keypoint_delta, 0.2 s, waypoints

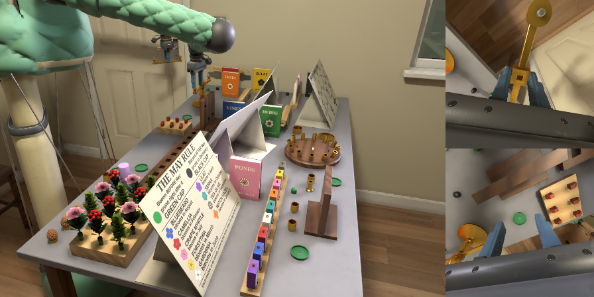R -127 537 1706, 0 100 0, -49 0 -87, 51. L -350 535 2201, 0 100 0, -44 0 90, 28. Base. Camera 750, 0 47 88, 100 0 0

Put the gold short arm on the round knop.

R500494500500499500500499500 L503496497505501492497501509 B500500500
